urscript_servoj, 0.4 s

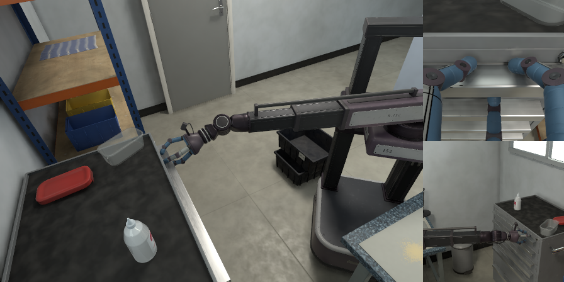R joints 68 150 150 55 -27 62, 499 -852 74, 68 -69 -26, -71 -52 -48, 40, tips 0 -32 150, 25 14 148, -20 13 145. Torso joints 509. Camera 1067 -394 695, -71 -33 -62, -35 93 -10
servoj([1.1808, 0.150, 0.150, 0.9620, -0.4675, 1.0789])
rq_move(183)
set_thumb([0.000, -0.032, 0.150])
set_index([0.025, 0.014, 0.148])
set_middle([-0.020, 0.013, 0.145])
set_torso([0.509])

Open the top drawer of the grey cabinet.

servoj([1.1801, 0.151, 0.151, 0.9470, -0.4658, 1.0937])
rq_move(255)
set_thumb([0.000, -0.001, 0.146])
set_index([0.006, 0.004, 0.147])
set_middle([-0.003, 0.002, 0.135])
